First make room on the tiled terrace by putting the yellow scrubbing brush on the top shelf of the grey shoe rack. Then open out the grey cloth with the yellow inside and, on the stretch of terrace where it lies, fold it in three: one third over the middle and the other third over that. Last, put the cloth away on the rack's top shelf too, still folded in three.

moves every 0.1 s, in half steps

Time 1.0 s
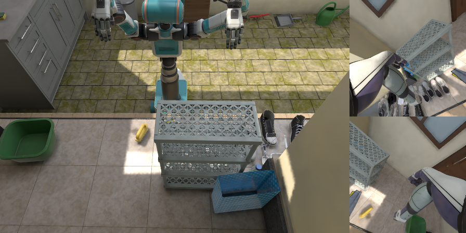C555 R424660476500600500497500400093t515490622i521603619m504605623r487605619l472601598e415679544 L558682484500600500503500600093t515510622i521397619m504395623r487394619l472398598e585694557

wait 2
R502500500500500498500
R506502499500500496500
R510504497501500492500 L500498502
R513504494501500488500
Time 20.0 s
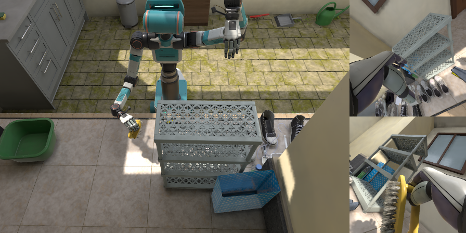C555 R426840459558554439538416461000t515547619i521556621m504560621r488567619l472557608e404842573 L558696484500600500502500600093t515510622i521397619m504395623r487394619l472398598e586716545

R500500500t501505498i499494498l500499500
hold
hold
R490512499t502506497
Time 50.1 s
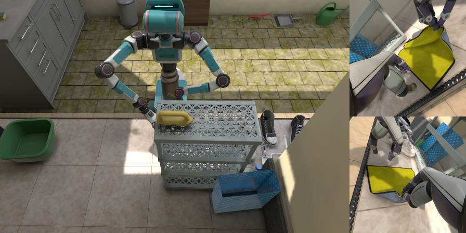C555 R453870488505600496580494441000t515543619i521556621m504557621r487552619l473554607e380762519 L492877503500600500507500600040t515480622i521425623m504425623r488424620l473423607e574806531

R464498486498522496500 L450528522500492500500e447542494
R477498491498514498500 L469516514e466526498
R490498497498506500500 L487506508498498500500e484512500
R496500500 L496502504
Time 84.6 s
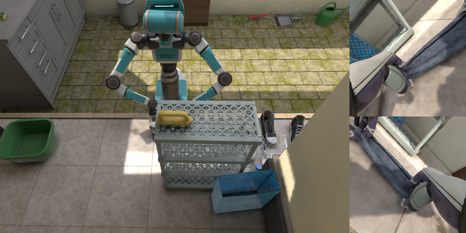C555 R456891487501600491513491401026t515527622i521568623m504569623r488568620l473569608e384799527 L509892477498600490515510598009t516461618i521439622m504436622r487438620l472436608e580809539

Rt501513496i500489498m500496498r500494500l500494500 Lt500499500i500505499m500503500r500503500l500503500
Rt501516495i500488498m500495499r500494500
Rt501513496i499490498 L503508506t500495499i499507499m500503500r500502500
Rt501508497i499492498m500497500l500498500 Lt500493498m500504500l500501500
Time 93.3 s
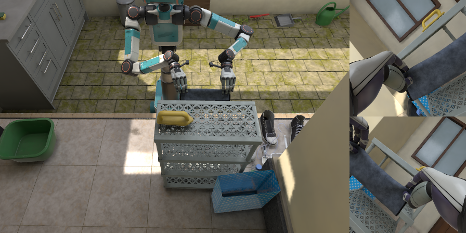C555 R508746462520571432519430432002t516543618i522560622m504560621r488556620l473558608e422769530 L561746458495571430505570571002t516458618i522441622m504442622r487445620l472444607e608745578

R539400491485496496500 L542398495486498500500
R539398493485494496500e538448467 L540398495486498502500
R539396493487494495500e539442469 L540398497484498502500
R539398491487496495500e541442475 L540400495486498500500
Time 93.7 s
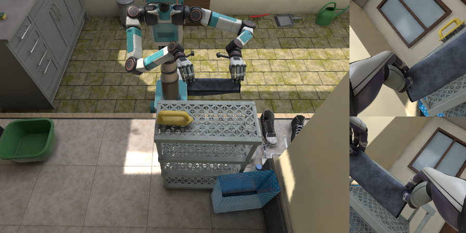C555 R517724459524563427520423440002t516543618i522560622m504560621r488556620l473558608e431758523 L570724457496563423503577563002t516458618i522441622m504442622r487445620l472444607e610736579

R539400489485496496500e529428472 L539400491486498500500
R529410474487496495500e511416471 L531410476486498502500
R519422453489498495500e499410474 L521422455488498501500
R508436429489498495500e502422482 L512436430490498501500
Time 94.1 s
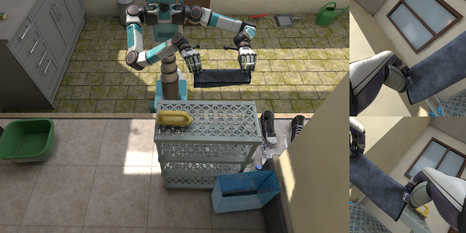C555 R524704453528556422519417448002t516543618i522560622m504560621r488556620l473558608e435740517 L577704451497556417502583556002t516458618i522441622m504442622r487445620l472444607e608735572

R500450411492500497500e501432488 L504448413492500499500
R496468402494500497500e503436492 L496464402492500499500
R496480396494500497500e505434495 L494478398492500501500
R495494392494498497500e516434498 L493494394492500501500
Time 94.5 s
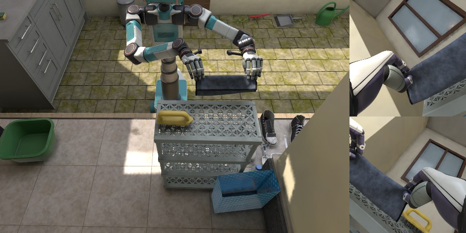C555 R524696432529551419517414452002t516543618i522560622m504560621r488556620l473558608e437725515 L577695430496551414502586551001t516458618i522441622m504442622r487445620l472444607e597736551

R493502392e532438502 L495504394494498499500
R493506404496500498500e543448509 L497508406494498499500
R494506418496500498500e560456513 L498508418
R496504432496500498500e575466519 L500506434496500500500
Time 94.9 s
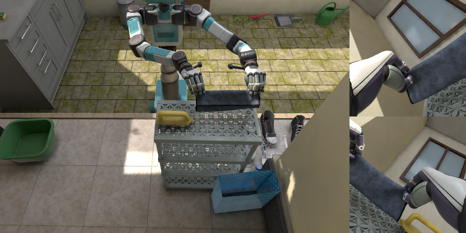C555 R523696411530548418516412455002t516543618i522560622m504560621r488556620l473558608e446713517 L576696409497548412502588548001t516458618i522441622m504442622r487445620l472444607e585731535

R496504450e579476523 L498504450
R496504466 L500504466498498500500
L502500484
hold
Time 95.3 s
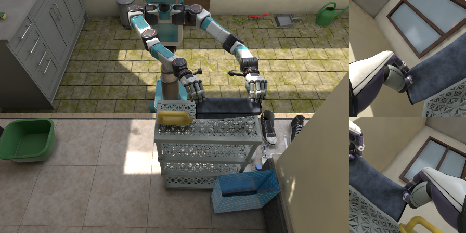C555 R523697403530547417516412456002t516543618i522560622m504560621r488556620l473558608e462709522 L576697401497547412502588547001t516458618i522441622m504442622r487445620l472444607e579726530

hold
hold
R500500500
hold
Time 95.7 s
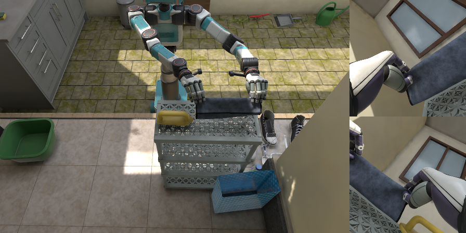C555 R522697403530547417516412456002t516543618i522560622m504560621r488556620l473558608e462709522 L576697401497547412502588547001t516458618i522441622m504442622r487445620l472444607e579726530

hold
hold
hold
hold
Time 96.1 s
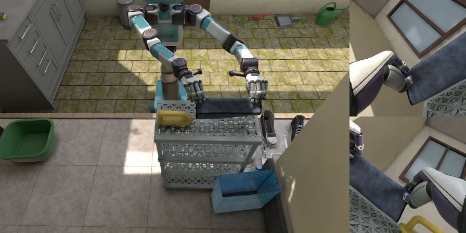C555 R522697403530547417516412456002t516543618i522560622m504560621r488556620l473558608e463709522 L576697401497547412502588547001t516458618i522441622m504442622r487445620l472444607e579726530

hold
R498508500502502502500 L498510502504500500500
R498518500506502503500 L498522502508500499500
R500532502513502505500 L500534502514500500500
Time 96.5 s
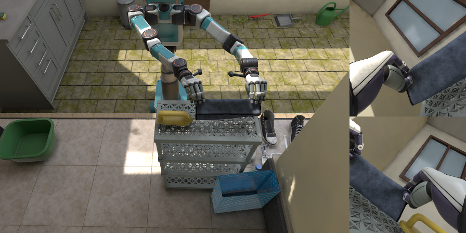C555 R522699403529549418517413454002t516543618i522560622m504560621r488556620l473558608e462710522 L576699401497550413502587550001t516458618i522441622m504442622r487445620l472444607e579727530

R500542504517502504500 L499540506518500500500
R501540512519502506500 L499540512520500500500
R500534520521504508500 L500536520520500500500
R501530526521504508500 L499530526520502500500
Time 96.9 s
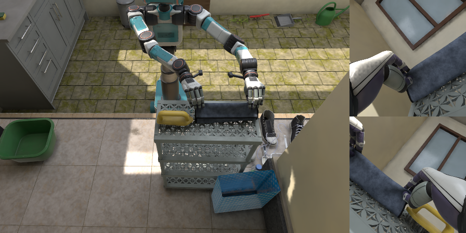C555 R522708405524561425519421441002t516543618i522560622m504560621r488556620l473558608e456711520 L576709404497562421502579562002t516458618i522441622m504442622r487445620l472444607e581728532

R502530530519504506500e467494490 L501528528522502499500
R502528530519504506500 L501526528522500499500
R501526528519504506500 L499526528520500500500
R501522522517502506500 L501522522516500498500
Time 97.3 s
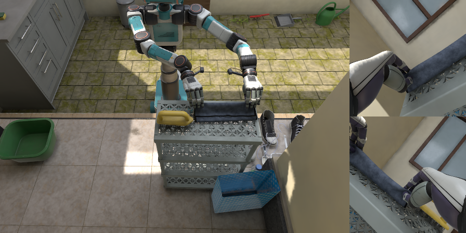C555 R522715412519572434520431430002t516543618i522560622m504560621r488556620l473558608e451710518 L576715410497573432502568573002t516459618i522441622m504442622r487445620l472444607e585728535

R502514516513502505500 L500514514510500499500r500501500
R501504508 L499506508506500499500t501491497
hold
hold
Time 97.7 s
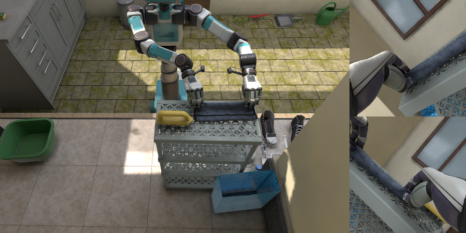C555 R523718414517576438521435426002t516543618i522560622m504560621r488556620l473558608e451710518 L577718412498577436503564577002t516459619i522441622m504442622r487446620l472444607e586728536

hold
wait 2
L500496502
R498496502
L498496502
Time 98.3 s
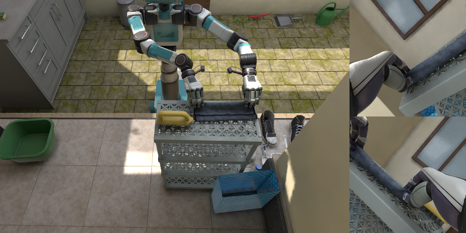C555 R523717414517576438521435426002t516543618i522560622m504560621r488556620l473558608e450710518 L577717412498577436503564577002t516459619i522441622m504442622r487446620l472444607e586728536

hold
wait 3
Rt500503499i499494498m500501500r500503500l499503500 Lt500496498i499506498m500500499r500496500l500497500
Rt499491502i499504500m500508501r500507500l500508501 Lt499508502i499495501m500492501r500490500l500490501
R500498502t499481504i500513501m500513502r500512500l500512500 Lt499518503i500487501m500487501r500479501l500486501
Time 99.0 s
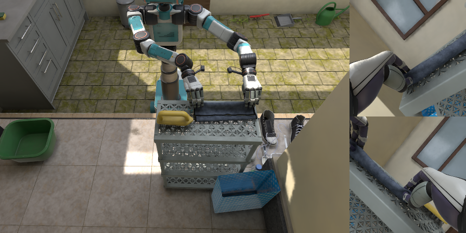C555 R523717414517576438521435426005t516541619i521560622m504562622r488559620l473561608e450710518 L576717412498577436503564577005t516460619i521440622m504440622r487442620l472441608e586728536

Rt499479503i500514501m500512501r500515500l500514500 Lt499520503i500485501m500486501r500485500l500484500
Rl500511499 Lr500490499
Rt500494500 Lt500506500i500496500l501493499
hold
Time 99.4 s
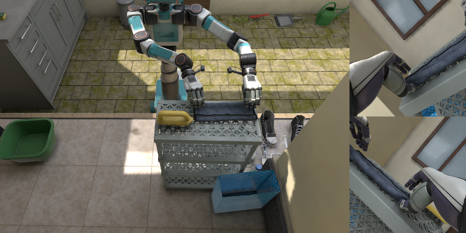C555 R523717414517576438521435426038t515521622i521574623m504574623r488574620l473576607e450710518 L576717412498577436503564577038t515479622i521426623m504426623r487426619l472424608e586728536

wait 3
L500498502
R500498502 L500496502
R500496502
R498494502 L500496502
L498496502
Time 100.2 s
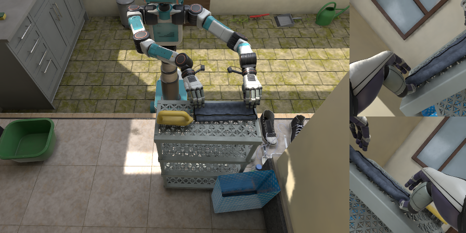C555 R523717414517576438521435426038t515521622i521574623m504574623r488574620l473576607e450709518 L576717412498577436503564577038t515479622i521426623m504426623r487426619l473424607e586728536

R500496504 L498494504
R501494506 L501492506
R499488508 L501488508
R499482512 L499482512
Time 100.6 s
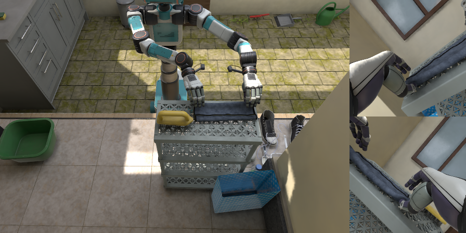C555 R523715415517576438521435426038t515521622i521574623m504574623r488574620l473576607e449709518 L577716413498577436503564577038t515479622i521426623m504426623r487426619l473424607e587727537

R500474518 L500474518
R501468526e478474501 L501468526
R502464532e476464503 L502464532
R499466546498502500500e468466500 L499466546498500500500
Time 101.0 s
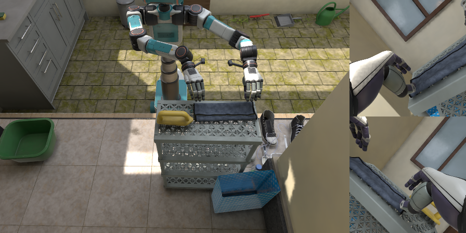C555 R523709420517576437521435427038t515521622i521574623m504574623r488574620l473576607e445704518 L577710418498577436503564577038t515479622i521426623m504426623r487426619l473424607e590726539

R502468564498502498500e458474499 L502466564496500500500
R502472584496504498500e454480499 L504472584494500501500e552502566
R503474596494506499500e458478501 L503472596492502501500e558496584
R504472600494506497500e466476504 L504474600492502501500
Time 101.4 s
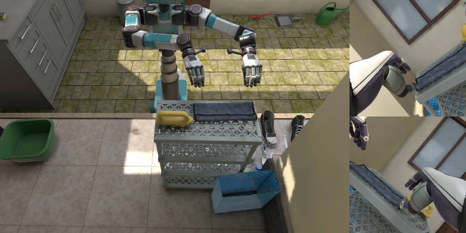C555 R523703437516574434517432429038t515521622i521574623m504574623r488574620l473576607e436698518 L577703435498573432503568573038t515479622i521426623m504426623r487426619l473424607e600726553

R505474596494504499500e478478505 L503476594494502501500
R503482572496504498500e487480506 L501482572496500500500
R502488548e496484504 L500488550
R501494526500502500500e500494502 L499494526500502502500
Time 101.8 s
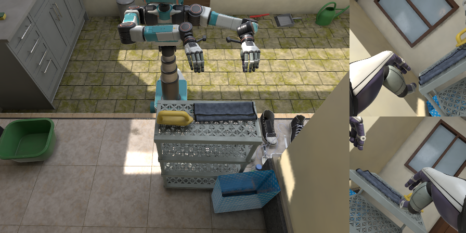C555 R524699453515571431514429431038t515521622i521574623m504574623r488574620l473576607e432694519 L578699451498571429502571571038t515479622i521426623m504426623r487426619l473424607e608724568

hold
L498498502500500500500
L500498500
L502500502
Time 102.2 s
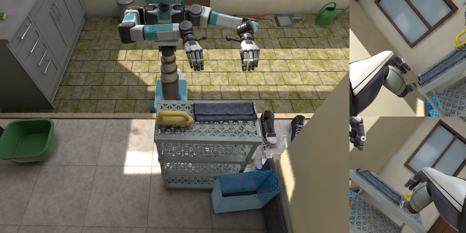C555 R524698454515571431514429431038t515521622i521574623m504574623r488574620l473576607e432694519 L577699452497571429502571571038t515479622i521426623m504426623r487426619l473424607e608724568

hold
hold
hold
L500500500
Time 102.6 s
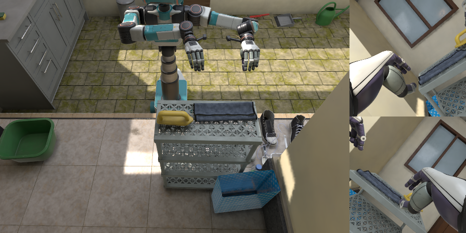C555 R524699453515571431514429431038t515521622i521574623m504574623r488574620l473576607e432694519 L578699452497571429502571571038t515479622i521426623m504426623r487426619l473424607e608724568

R498498504 L500498504
R496498502 L498498502
hold
hold
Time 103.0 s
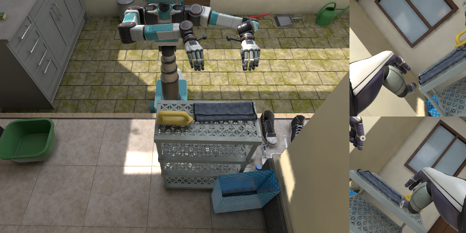C555 R524698454515571431514429431038t515521622i521574623m504574623r488574620l473576607e432694519 L578699452497571429502571571038t515479622i521426623m504426623r487426619l473424607e608724569

hold
L498498500
L498498498
L500498500
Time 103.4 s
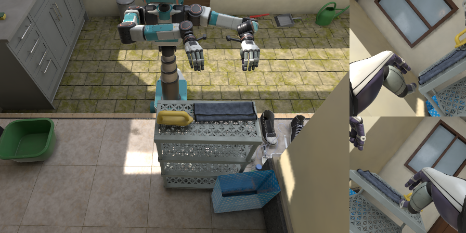C555 R524698454515571431514429431038t515521622i521574623m504574623r488574620l473576607e432694519 L578699452497571429502571571038t515479622i521426623m504426623r487426619l473424607e608724568

hold
hold
hold
hold
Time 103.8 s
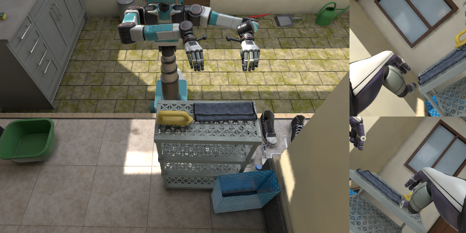C555 R524699454515571431514429431038t515521622i521574623m504574623r488574620l473576607e432694519 L578699452497571429502571571038t515479622i521426623m504426623r487426619l473424607e608724568

done
